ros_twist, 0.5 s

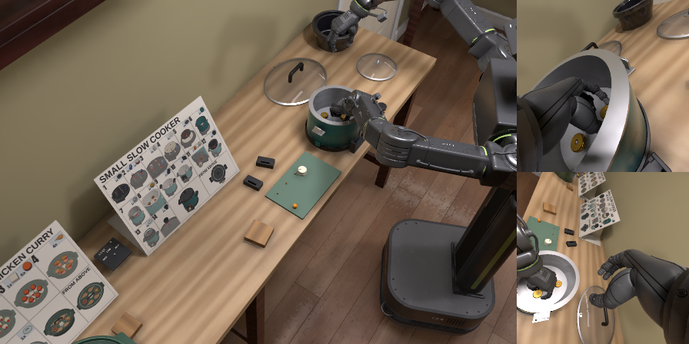R 563 -199 320, -1 0 -100, 87 49 0, 35, tips 13 15 104, 20 63 105, 5 63 105, -8 34 55, -18 33 50. L 516 -137 67, -14 -13 -98, -76 65 2, 13, tips 2 -21 104, 23 -57 105, 5 -37 59, -8 -34 53, -18 -34 47. Base. Camera 569 1144 1399, 12 -59 -80, -98 -19 0

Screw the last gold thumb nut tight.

right_twist: {linear: {x: 0.000, y: 0.000, z: 0.000}, angular: {x: 0.00, y: 0.00, z: 0.00}}
right_gripper: {position: 0.036}
right_thumb: {thumb_x: 0.000, thumb_y: 0.000, thumb_z: 0.000}
right_index: {index_x: 0.000, index_y: 0.000, index_z: 0.000}
right_middle: {middle_x: 0.000, middle_y: 0.000, middle_z: 0.000}
right_ring: {ring_x: 0.000, ring_y: 0.000, ring_z: 0.000}
right_little: {little_x: 0.000, little_y: 0.000, little_z: 0.000}
left_twist: {linear: {x: 0.000, y: 0.000, z: 0.000}, angular: {x: 0.00, y: 0.00, z: 0.00}}
left_gripper: {position: 0.000}
left_thumb: {thumb_x: 0.006, thumb_y: -0.036, thumb_z: -0.006}
left_index: {index_x: -0.004, index_y: 0.036, index_z: -0.008}
left_middle: {middle_x: 0.000, middle_y: 0.000, middle_z: 0.000}
left_ring: {ring_x: 0.000, ring_y: 0.000, ring_z: 0.000}
left_little: {little_x: 0.000, little_y: 0.000, little_z: 0.000}
cmd_vel: {linear: {x: 0.000, y: 0.000}, angular: {z: 0.000}}
